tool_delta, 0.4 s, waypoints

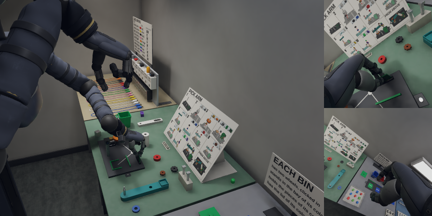R -111 231 561, 0 100 0, 93 0 37, 23, tips 14 21 124, 15 74 125, 6 43 74, -10 40 66, -21 39 59. L -103 733 930, 7 100 2, -90 7 -44, 0, tips 15 -39 124, 24 -51 126, 7 -53 125, -10 -43 56, -22 -42 51. Base. Camera 788, 1 47 88, 100 -1 0

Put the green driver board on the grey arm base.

R500500500500500500501t500500500i500500500m500500499r500500500l500500500 L501500500500500500506t500505500i500494500m500496500r500500500l501500501 B500500500
